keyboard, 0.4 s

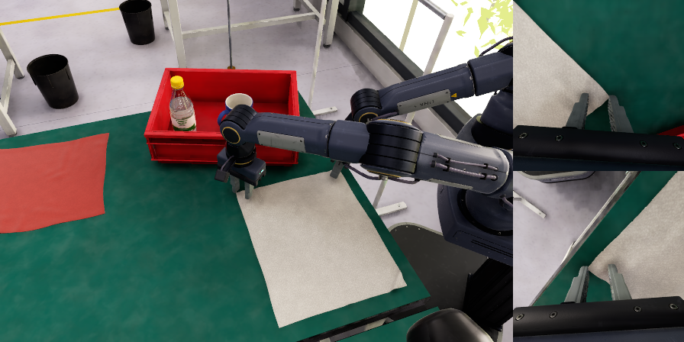R 226 774 699, -13 99 6, -46 0 -89, 28. L -29 774 622, 0 100 0, -85 0 53, 28. Camera 791, 1 75 67, 100 -1 0

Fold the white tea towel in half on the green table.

R> f1 L> f2
